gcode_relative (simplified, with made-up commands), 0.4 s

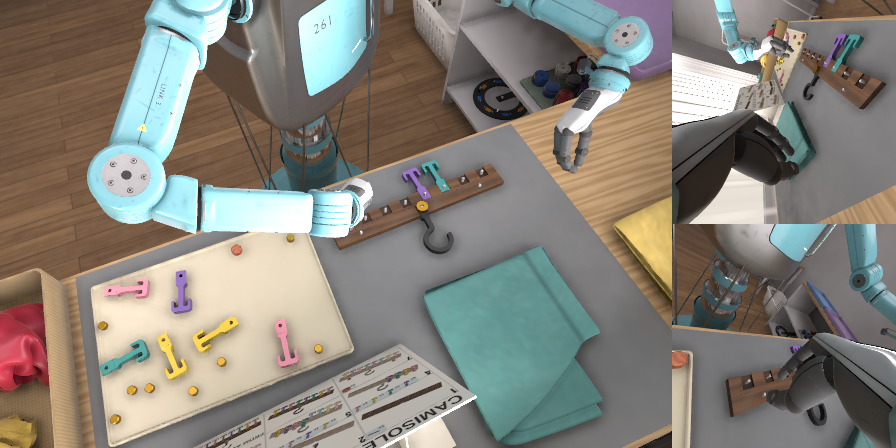R 356 -228 84, 1 3 -100, -20 98 3, 11, tips 15 28 124, 15 65 126, 7 43 74. L 634 97 147, 44 -25 -86, 34 94 -10, 10, tips 15 -34 124, 21 -59 125, 4 -59 125. Base. Camera 651 -587 880, -34 35 -87, 77 63 -5

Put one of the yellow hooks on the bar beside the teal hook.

T1 G91 G1 X-20.3 Y-86.2 Z3.3 A0.0 B0.3 C11.7 S10.6
T2 G91 G1 X0.0 Y0.0 Z0.0 A0.0 B0.0 C0.0 S10.5
